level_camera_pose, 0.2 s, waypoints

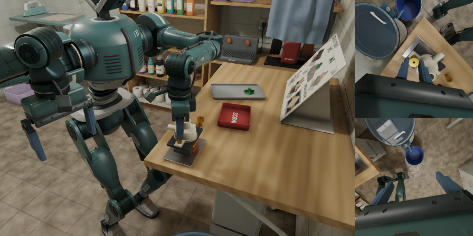R -244 346 446, 0 100 0, -65 0 -76, 110. L 5 448 622, 1 100 -1, -5 1 100, 24. Base. Camera 560, 0 54 84, 100 0 0
R439586361500600500435500424110 L501612405501600499495501600024 B500500500

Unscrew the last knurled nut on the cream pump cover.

L501612406500600499445501584015
